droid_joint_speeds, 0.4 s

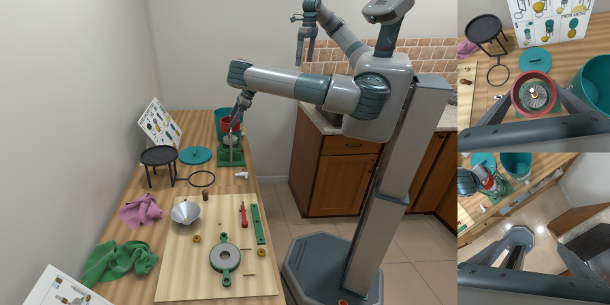R joints 121 55 -79 126 -53 108 -91, 396 -274 514, 0 0 -100, -19 -98 0, 128. L joints 97 6 -110 91 -111 85 -61, 687 9 218, 43 26 -87, 51 -86 0, 107. Torso joints 845. Base. Camera 93 1114 771, 41 -76 -51, -88 -47 -1

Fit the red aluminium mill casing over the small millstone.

[0.00, 0.00, 0.00, 0.00, 0.00, 0.00, 0.00, 0.00, -0.12, -0.02, -0.07, -0.05, -0.11, -0.07, 0.05, 0.24, 0.000, 0.000, 0.000, 0.000]
